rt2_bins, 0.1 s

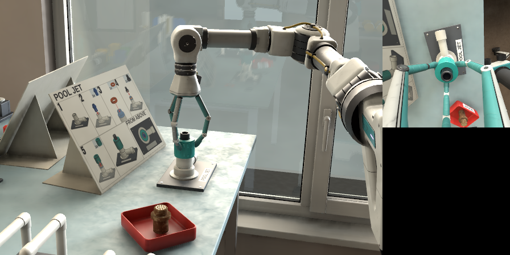R 506 -461 108, 0 0 -100, -67 75 0, 49, tips 0 -30 198, 28 16 199, -26 16 198. Base. Camera 334 989 638, 10 -94 -31, -99 -11 2

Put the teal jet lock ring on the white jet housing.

0 127 128 128 129 128 113 205 128 128 128 128 128 128 128 128 128 128 128 128
